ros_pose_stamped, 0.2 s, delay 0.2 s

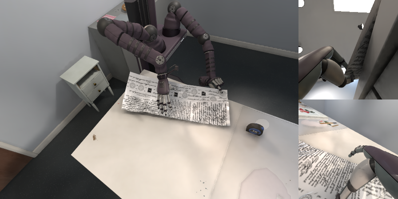R 411 -525 979, 34 4 -94, 34 -94 9, 114, tips 18 -43 127, 21 115 139, 4 171 116, -18 161 111, -41 136 96. L 656 -275 910, 78 -62 5, 8 3 -100, 0, tips 15 -30 141, 15 -44 142, 7 -37 66, -9 -37 58, -23 -36 52. Camera 664 -994 1754, -40 42 -81, 83 54 -13
right_pose: {position: {x: 0.4114, y: -0.5250, z: 0.9789}, orientation: {x: 0.969, y: 0.177, z: 0.171, w: 0.013}}
right_gripper: {position: 0.1142}
right_thumb: {thumb_x: 0.0176, thumb_y: -0.0432, thumb_z: 0.1268}
right_index: {index_x: 0.0215, index_y: 0.1150, index_z: 0.1391}
right_middle: {middle_x: 0.0042, middle_y: 0.1707, middle_z: 0.1161}
right_ring: {ring_x: -0.0181, ring_y: 0.1613, ring_z: 0.1106}
right_little: {little_x: -0.0411, little_y: 0.1358, little_z: 0.0962}
left_pose: {position: {x: 0.6562, y: -0.2747, z: 0.9095}, orientation: {x: -0.279, y: 0.632, z: -0.640, w: 0.337}}
left_gripper: {position: 0.0000}
left_thumb: {thumb_x: 0.0147, thumb_y: -0.0300, thumb_z: 0.1405}
left_index: {index_x: 0.0152, index_y: -0.0439, index_z: 0.1419}
left_middle: {middle_x: 0.0071, middle_y: -0.0373, middle_z: 0.0662}
left_ring: {ring_x: -0.0091, ring_y: -0.0368, ring_z: 0.0578}
left_little: {little_x: -0.0235, little_y: -0.0361, little_z: 0.0519}

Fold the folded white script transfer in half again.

right_pose: {position: {x: 0.4075, y: -0.5160, z: 0.9686}, orientation: {x: 0.970, y: 0.182, z: 0.159, w: -0.007}}
right_thumb: {thumb_x: 0.0174, thumb_y: -0.0433, thumb_z: 0.1267}
right_index: {index_x: 0.0214, index_y: 0.1150, index_z: 0.1392}
right_ring: {ring_x: -0.0181, ring_y: 0.1609, ring_z: 0.1109}
right_little: {little_x: -0.0415, little_y: 0.1363, little_z: 0.0961}
left_pose: {position: {x: 0.6561, y: -0.2745, z: 0.9096}, orientation: {x: -0.279, y: 0.631, z: -0.640, w: 0.337}}
left_thumb: {thumb_x: 0.0159, thumb_y: -0.0442, thumb_z: 0.1365}
left_index: {index_x: 0.0175, index_y: -0.0306, index_z: 0.1358}
left_middle: {middle_x: 0.0071, middle_y: -0.0371, middle_z: 0.0659}
left_ring: {ring_x: -0.0091, ring_y: -0.0369, ring_z: 0.0579}
left_little: {little_x: -0.0235, little_y: -0.0362, little_z: 0.0519}
